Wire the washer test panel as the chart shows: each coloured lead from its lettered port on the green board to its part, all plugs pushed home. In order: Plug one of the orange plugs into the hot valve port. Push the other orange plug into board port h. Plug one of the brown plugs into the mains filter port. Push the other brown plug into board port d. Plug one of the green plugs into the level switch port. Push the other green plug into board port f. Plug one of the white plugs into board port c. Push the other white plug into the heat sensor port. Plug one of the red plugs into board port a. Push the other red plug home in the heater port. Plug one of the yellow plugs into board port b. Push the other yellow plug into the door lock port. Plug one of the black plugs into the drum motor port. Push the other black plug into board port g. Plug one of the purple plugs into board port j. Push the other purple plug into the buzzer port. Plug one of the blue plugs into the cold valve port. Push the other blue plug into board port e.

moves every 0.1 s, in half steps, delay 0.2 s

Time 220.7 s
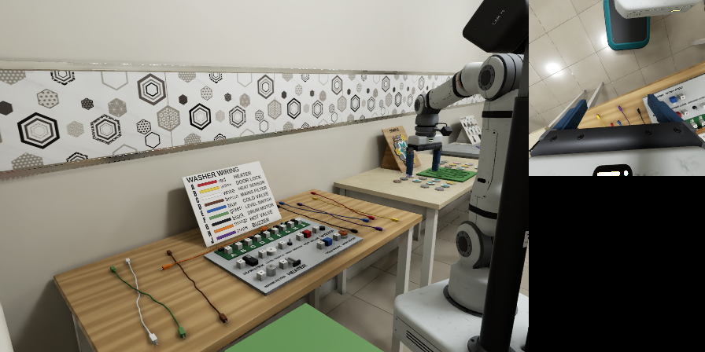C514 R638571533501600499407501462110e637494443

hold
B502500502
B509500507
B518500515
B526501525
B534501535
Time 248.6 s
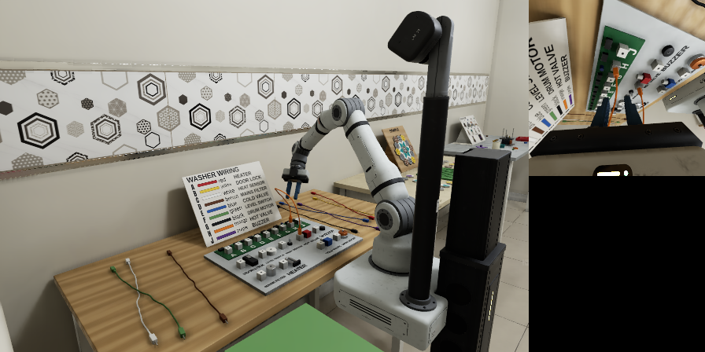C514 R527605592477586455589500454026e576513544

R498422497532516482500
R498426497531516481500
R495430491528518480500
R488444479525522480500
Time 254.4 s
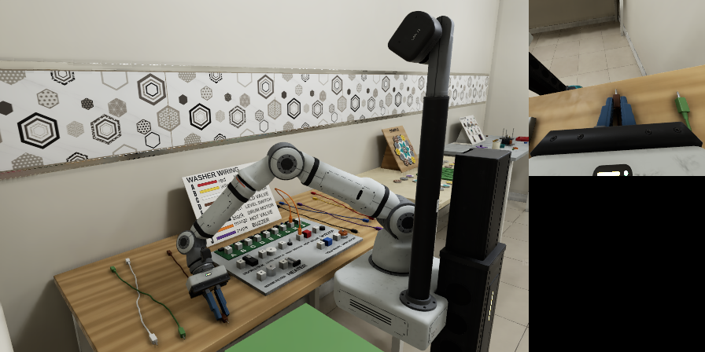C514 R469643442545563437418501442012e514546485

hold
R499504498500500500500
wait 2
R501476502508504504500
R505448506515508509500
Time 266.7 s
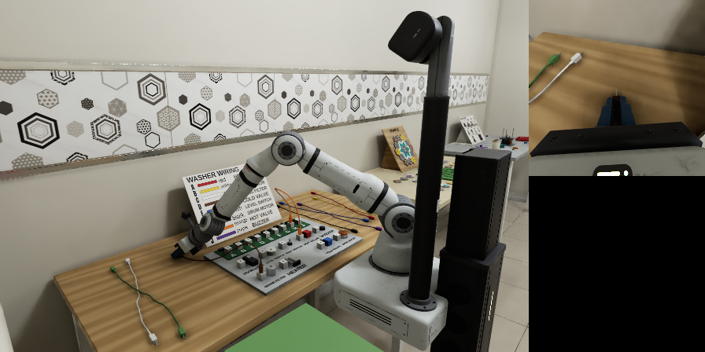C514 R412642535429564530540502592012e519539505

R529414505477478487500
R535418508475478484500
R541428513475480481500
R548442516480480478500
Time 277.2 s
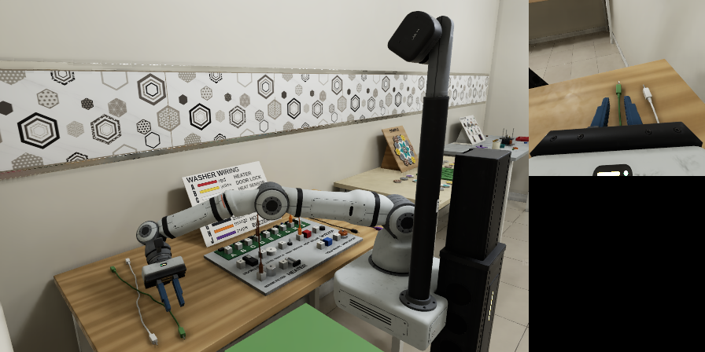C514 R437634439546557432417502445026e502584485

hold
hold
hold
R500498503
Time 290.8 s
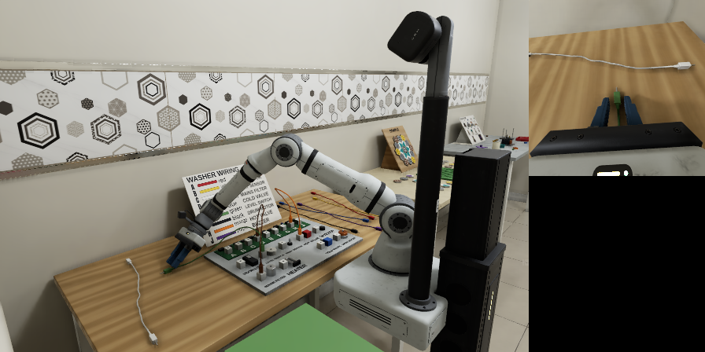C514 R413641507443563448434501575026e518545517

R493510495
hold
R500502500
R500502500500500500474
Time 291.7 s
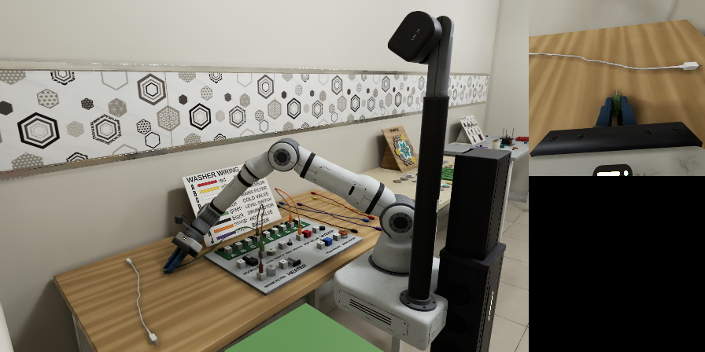C514 R412643506442563448434501575013e516548516

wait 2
R512476506503504495500
R524450514508508491500
R541426526512512486500
R554426533514516482500
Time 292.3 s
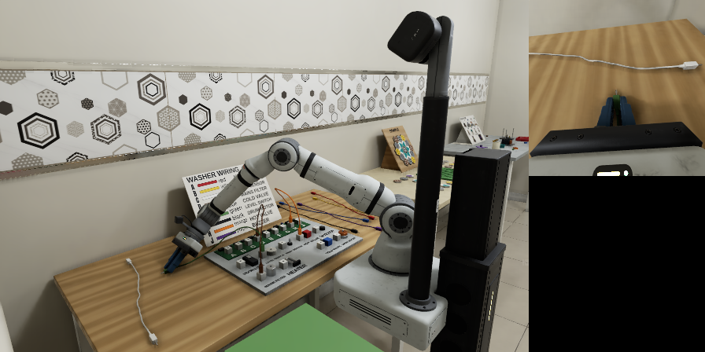C514 R414638507443566451436501577012e519542515

R565426543515520478500
R572424550517524474500
R575420553518524471500
R572420553516524469500
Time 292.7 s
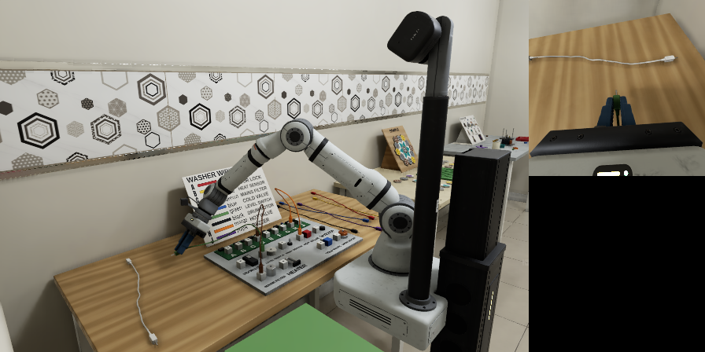C514 R427623516448578466447502585012e532525513

R572420553515524470500
R575422553514524469500
R575422553512524467500
R572422553512526467500
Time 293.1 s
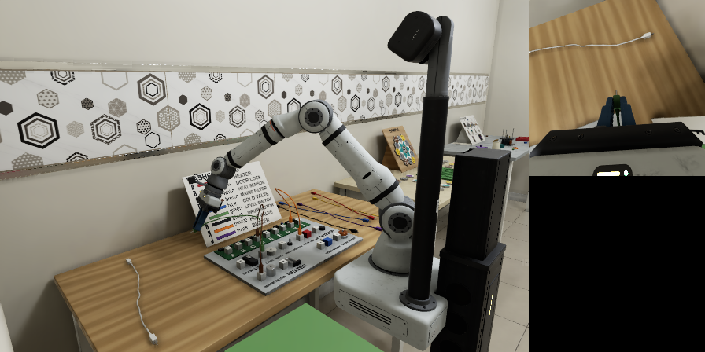C514 R440609525459589481461501592012e545513510

R571422551510526467500
R571418551508524468500
R572424553507524467500
R576434555506526465500
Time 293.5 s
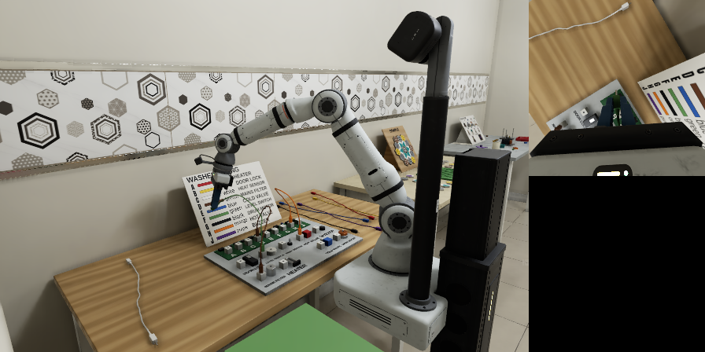C514 R455593536478597494478501598012e553508509

R583452557503526465500
R590468562503524465500
R595486565500524464500
R595500565498524466500
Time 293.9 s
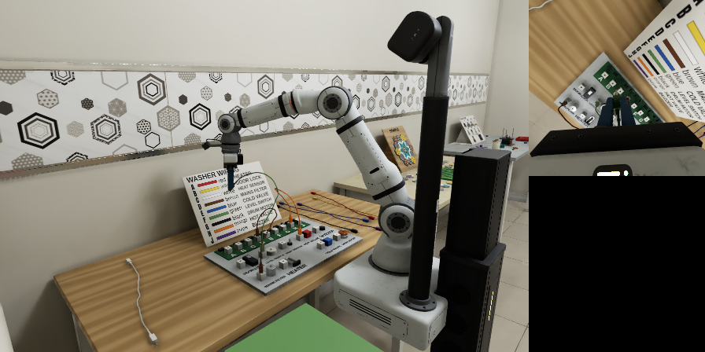C514 R471581548500600499496501600012e556507512

R591524561497524464500
R583544554496522462500
R565572543496518462500
R550594534494514464500
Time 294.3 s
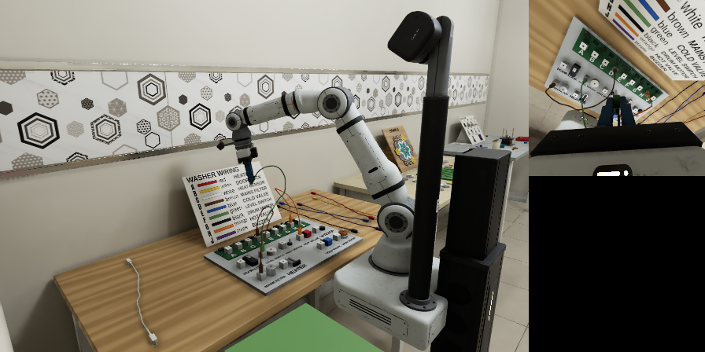C514 R490583561523597496514501599012e555509518

R541606529494512467500
R535608526494512469500
R534606524493512472500
R532602521493510475500
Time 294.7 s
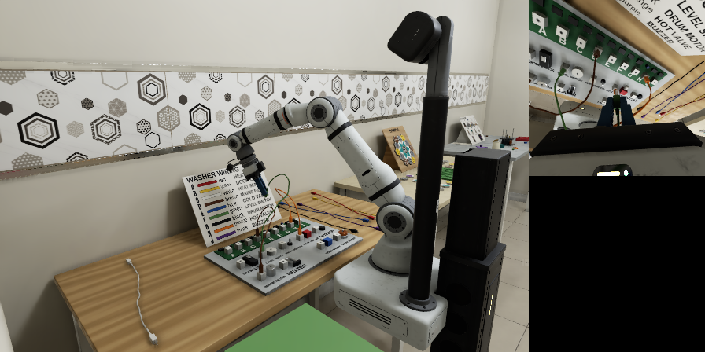C514 R500602568546588488524500597012e545520528

R525590516494508479500
R517574512496506485500
R509548505
R506526501
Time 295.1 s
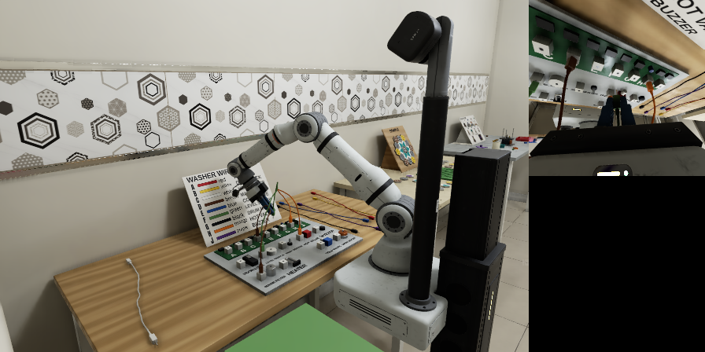C514 R507624572560578480532500595012e537532537

R502510499
hold
hold
hold
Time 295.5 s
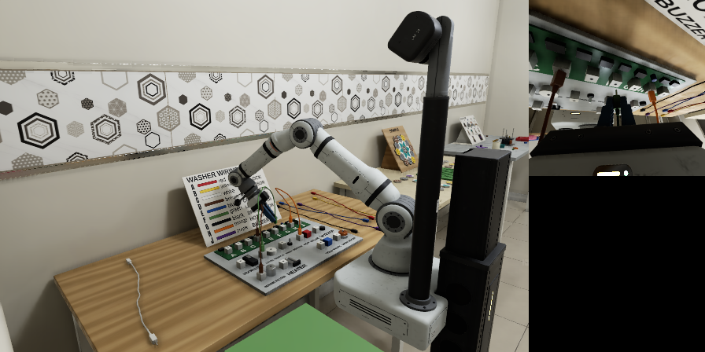C514 R507628572560577480532500595012e536534538

hold
hold
hold
R500502500
R497506500
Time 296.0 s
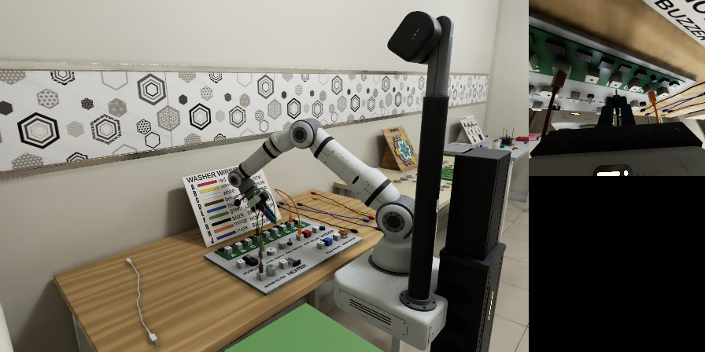C514 R507628572560577480532500595012e536534538

R497510500
R498510501
R500510500
R500510500
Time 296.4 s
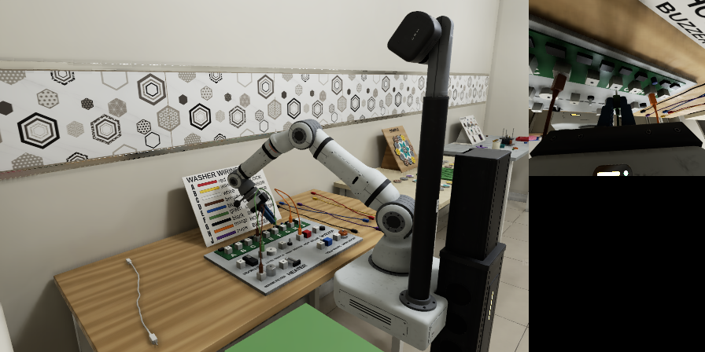C514 R507630572560577480532500595012e536535538

R499510498
R499508498
R500510500
R500514500
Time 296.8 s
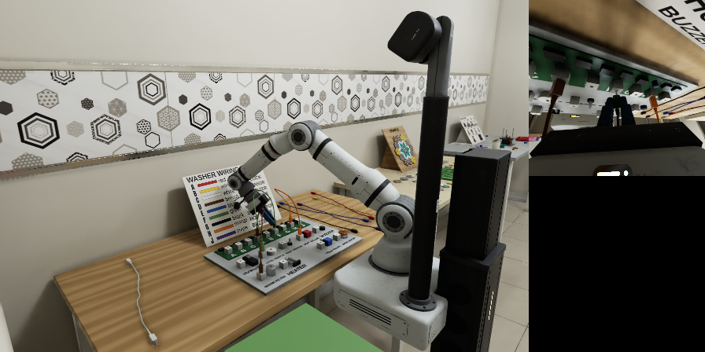C514 R507632572560577480532500595012e535536538

R500516500
R500516500
R500518500
R500518500
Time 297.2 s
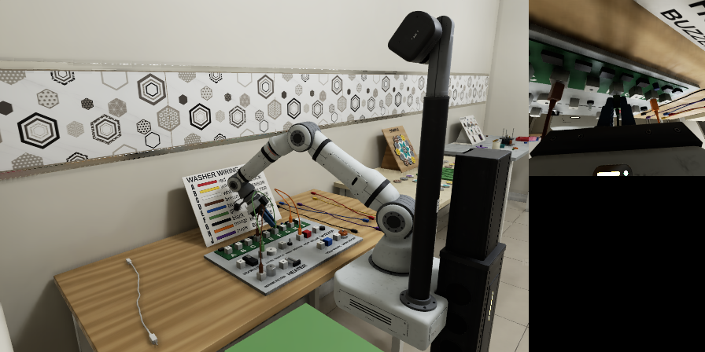C514 R507634572561577480532500595012e534537539

R500514500
hold
hold
hold
hold
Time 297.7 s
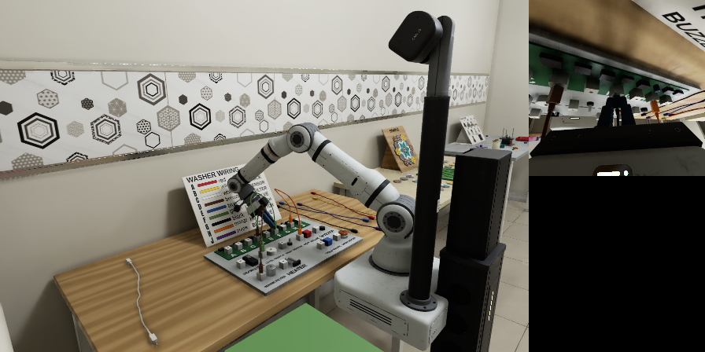C514 R507634572561577480532500595012e534538539

R500506500
R500498500500500503514
R500496500
hold
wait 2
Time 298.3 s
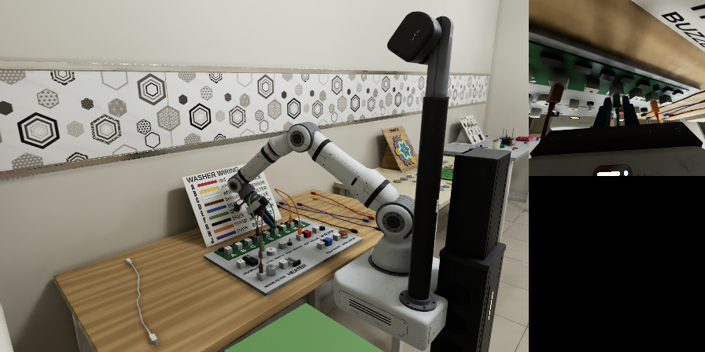C514 R507634572560577479532501595026e534537539

hold
R487468503501496504500
R474434505501492514500
R470412504503488523500
R473408498502486529500
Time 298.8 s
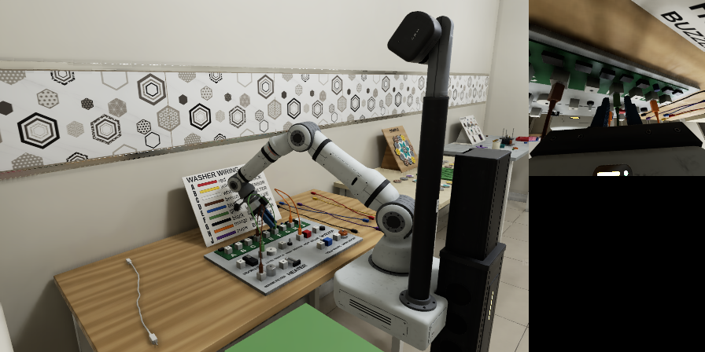C514 R504627573557580481529502596026e536533537

R473412495502484532500
R473416495503482533500
R475420494503482536500
R478424495503482536500
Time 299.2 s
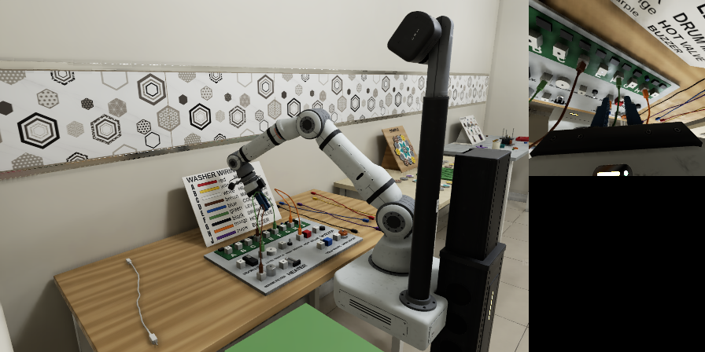C514 R499611572542590488519505598026e546520530

R479428493502482534500
R480432490503480533500
R477444477502476532500
R473456463500474528500
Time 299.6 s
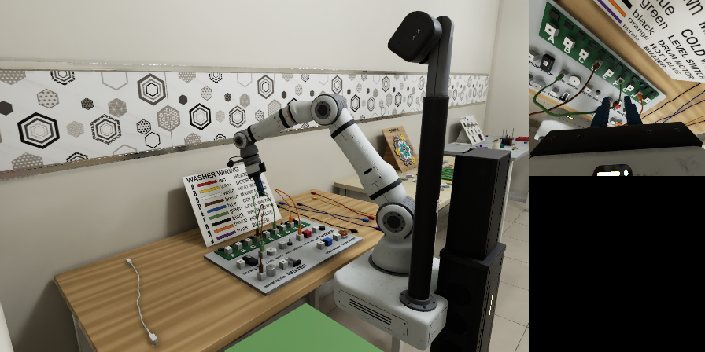C514 R493594571517598494502505600026e557510522

R467476445497470522500
R461490431495468519500
R458500424494464518500
R458502424495464517500
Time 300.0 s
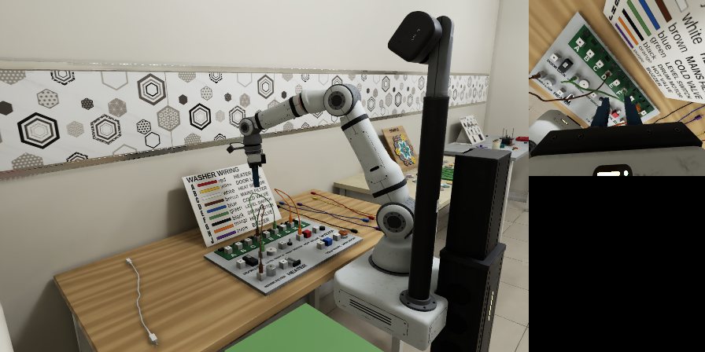C514 R488587562502600495483505598026e563505515

R458506421494464515500
R457506419491464515500
R457506417491464515500
R457506414493464513500
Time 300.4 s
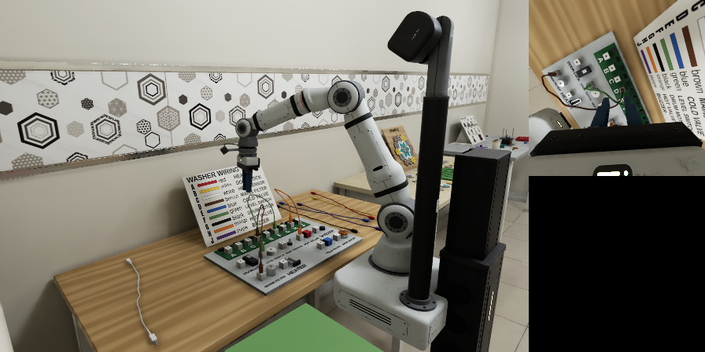C514 R478588543492599489455506589026e563503510

R454512406491464512500
R452520403490464510500
R450528404489464509500
R451534406486464508500
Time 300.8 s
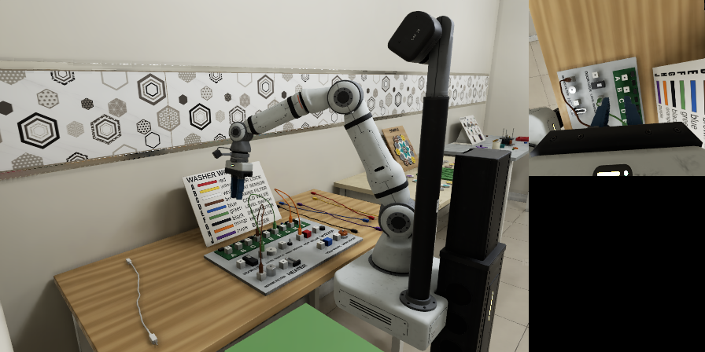C514 R470590527487598482435505576026e560504506

R452540408486464508500
R454546409487464506500
R454546406485464504500
R454546406485466504500
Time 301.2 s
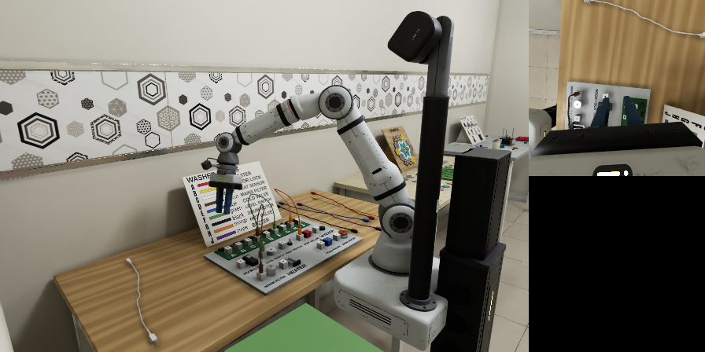C514 R460598507488595471417507556026e550509503

R452546408484466505500
R452546408484466505500
R448546408482468504500
R448546408482468504500
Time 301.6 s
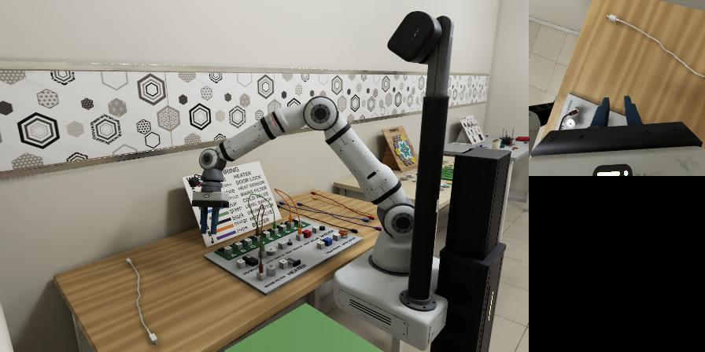C514 R450607487495591459406509532026e537518499

R450546407481468502500
R454548406480468503500
R457548407478470502500
R458546408478470502500
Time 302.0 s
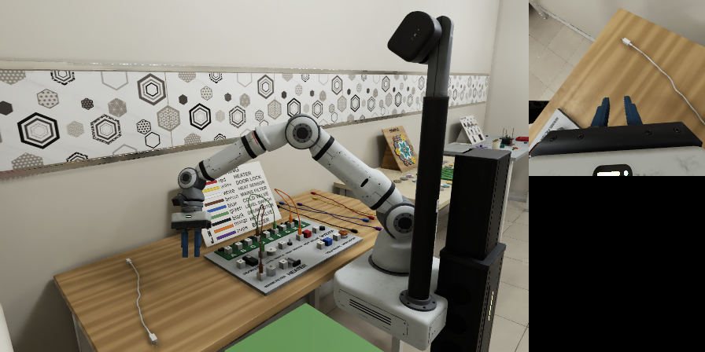C514 R439618465506584446401510505026e522533494

R455544408480470503500
R453544412478470505500
R460538420481474505500
R465534430484478505500
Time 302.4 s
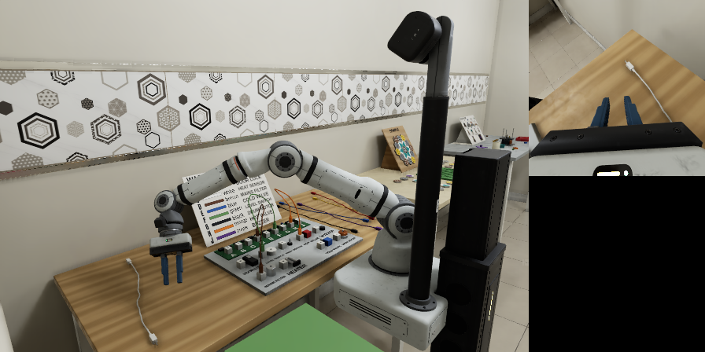C514 R431626449516577438402508484026e509556487

R472526438485482507500
R482518461
R493506488496496501500
R500496500
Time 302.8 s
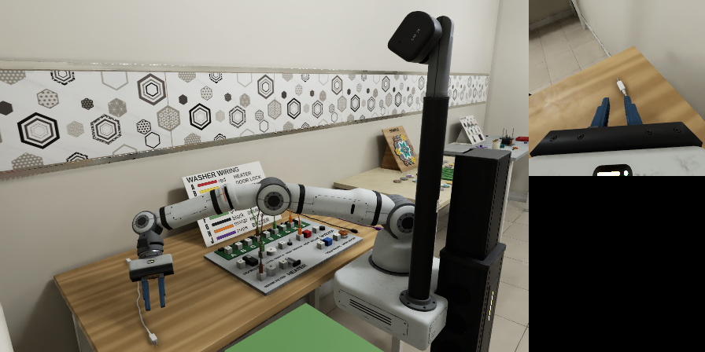C514 R424633434524570433405502468026e503579482

hold
hold
hold
R498498501
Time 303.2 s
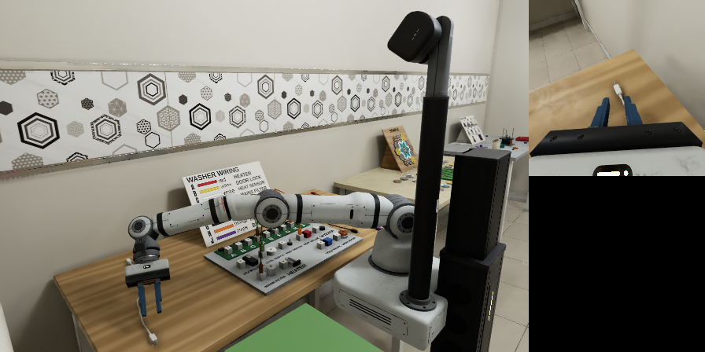C514 R424633434524570433405501468026e502581482

hold
R500500503
hold
hold
